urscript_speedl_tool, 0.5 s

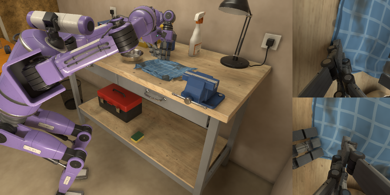R 59 437 1132, 21 96 20, -69 29 -66, 0. L 113 481 1196, -12 93 -36, -29 -38 -88, 0. Camera 1397, 0 55 84, 100 0 0

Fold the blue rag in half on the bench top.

speedl(in_tool([-0.018, 0.014, 0.068, 0.01, 0.03, 0.01]), a=5) # right
rq_move(255) # right
speedl(in_tool([0.000, 0.000, 0.000, 0.00, 0.00, 0.00]), a=5) # left
rq_move(254) # left
